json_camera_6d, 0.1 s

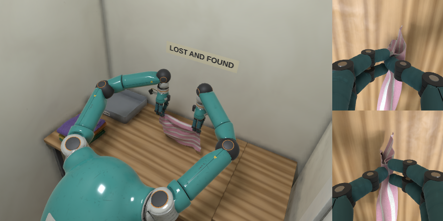R 166 93 1320, -4 78 62, -52 52 -68, 0, tips 0 -8 143, 12 8 145, -12 8 145. L -22 14 1408, -4 78 63, 53 -52 67, 0, tips 0 5 142, 12 -5 144, -12 -6 144. Base. Camera 1885, 4 -78 -63
{"right": {"position": [0.166, 0.093, 1.320], "rotation": [0.853, 0.351, -0.387, -0.521, 0.519, -0.678], "gripper": 0.000, "thumb": [0.000, -0.008, 0.143], "index": [0.012, 0.008, 0.145], "middle": [-0.012, 0.008, 0.145]}, "left": {"position": [-0.022, 0.014, 1.408], "rotation": [-0.846, -0.361, 0.393, 0.532, -0.516, 0.671], "gripper": 0.000, "thumb": [0.000, 0.005, 0.142], "index": [0.012, -0.005, 0.144], "middle": [-0.012, -0.006, 0.144]}, "base": [0.000, 0.000, 0.000]}

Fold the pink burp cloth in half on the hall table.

{"right": {"position": [0.167, 0.090, 1.318], "rotation": [0.853, 0.350, -0.388, -0.521, 0.520, -0.677], "gripper": 0.000, "thumb": [0.000, 0.015, 0.129], "index": [0.012, -0.010, 0.136], "middle": [-0.012, -0.010, 0.135]}, "left": {"position": [-0.022, 0.011, 1.406], "rotation": [-0.846, -0.363, 0.392, 0.532, -0.517, 0.670], "gripper": 0.001, "thumb": [0.000, -0.017, 0.128], "index": [0.012, 0.012, 0.135], "middle": [-0.012, 0.013, 0.134]}, "base": [0.000, 0.000, 0.000]}
